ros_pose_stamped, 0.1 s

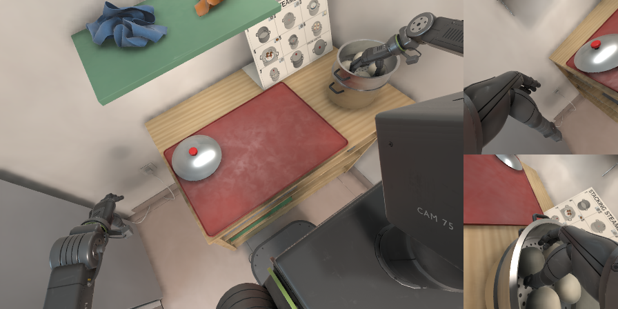R 445 -539 148, 0 0 -100, 77 63 0, 62, tips 13 2 104, 20 76 105, 5 76 105, -8 35 54, -18 33 47. L 449 405 208, 9 -1 -100, -99 14 -9, 81, tips 13 10 103, 18 -89 104, 3 -90 105, -11 -90 102, -24 -88 86. Base. Camera 133 146 793, 44 -15 -89, -53 -84 -13
right_pose: {position: {x: 0.4450, y: -0.5390, z: 0.1483}, orientation: {x: 0.429, y: 0.903, z: -0.002, w: 0.001}}
right_gripper: {position: 0.0616}
right_thumb: {thumb_x: 0.0127, thumb_y: 0.0018, thumb_z: 0.1044}
right_index: {index_x: 0.0199, index_y: 0.0762, index_z: 0.1051}
right_middle: {middle_x: 0.0053, middle_y: 0.0759, middle_z: 0.1051}
right_ring: {ring_x: -0.0080, ring_y: 0.0347, ring_z: 0.0543}
right_little: {little_x: -0.0185, little_y: 0.0333, little_z: 0.0474}
left_pose: {position: {x: 0.4487, y: 0.4046, z: 0.2082}, orientation: {x: -0.656, y: 0.754, z: -0.034, w: 0.029}}
left_gripper: {position: 0.0806}
left_thumb: {thumb_x: 0.0127, thumb_y: 0.0103, thumb_z: 0.1033}
left_index: {index_x: 0.0177, index_y: -0.0890, index_z: 0.1043}
left_middle: {middle_x: 0.0033, middle_y: -0.0895, middle_z: 0.1052}
left_ring: {ring_x: -0.0105, ring_y: -0.0901, ring_z: 0.1021}
left_little: {little_x: -0.0237, little_y: -0.0879, little_z: 0.0857}
base: {forward: 0.0000, left: 0.0000, turn_left: 0.000}

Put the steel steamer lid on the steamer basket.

right_pose: {position: {x: 0.4448, y: -0.5390, z: 0.1726}, orientation: {x: 0.429, y: 0.903, z: -0.001, w: 0.000}}
right_gripper: {position: 0.0615}
right_thumb: {thumb_x: 0.0127, thumb_y: 0.0012, thumb_z: 0.1045}
right_index: {index_x: 0.0198, index_y: 0.0761, index_z: 0.1052}
right_middle: {middle_x: 0.0052, middle_y: 0.0761, middle_z: 0.1051}
right_ring: {ring_x: -0.0080, ring_y: 0.0337, ring_z: 0.0552}
right_little: {little_x: -0.0180, little_y: 0.0328, little_z: 0.0494}
left_pose: {position: {x: 0.4487, y: 0.4046, z: 0.2082}, orientation: {x: -0.656, y: 0.754, z: -0.035, w: 0.029}}
base: {forward: 0.0000, left: -0.0001, turn_left: 0.000}
